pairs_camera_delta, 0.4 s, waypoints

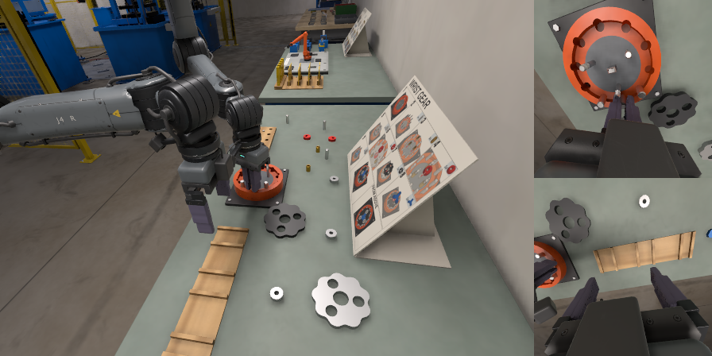R -101 57 525, 7 80 59, -18 60 -78, 94. L -38 19 739, 7 80 59, 80 31 -51, 11. Base. Camera 506, -7 -80 -59

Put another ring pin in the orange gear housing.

R: position x=+0 y=+0 z=+1 | L: position x=+0 y=+0 z=+0 rotation rx=-0.3 ry=-0.7 rz=-0.3 grip=+11 | base forward=+0 left=+0 turn_left=-0.1
